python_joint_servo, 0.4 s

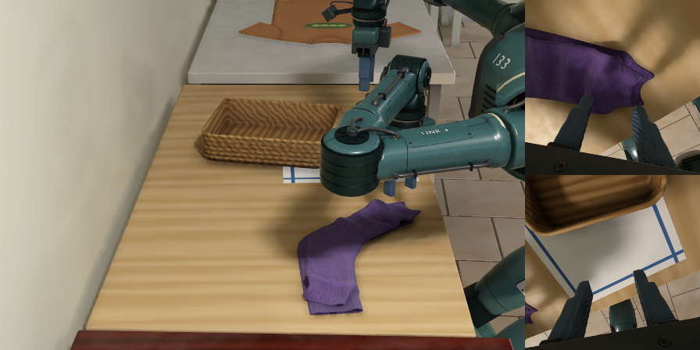R joints 103 48 -82 116 -74 102 -109, 382 -175 161, 0 0 -100, 0 -100 0, 46. L joints 88 34 -82 137 93 -97 65, 274 96 66, 1 2 -100, -62 -79 -2, 43. Torso joints 255. Base. Camera 138 1476 758, 25 -86 -44, -96 -27 -2
right.servo_j([1.800, 0.832, -1.435, 2.022, -1.291, 1.775, -1.911])
right.gripper.move(0.046)
left.servo_j([1.530, 0.596, -1.433, 2.386, 1.625, -1.698, 1.128])
left.gripper.move(0.043)
torso.move(0.255)
base.move(0.000, 0.000, 0.000)

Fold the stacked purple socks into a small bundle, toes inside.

left.servo_j([1.476, 0.561, -1.503, 2.377, 1.509, -1.671, 1.149])
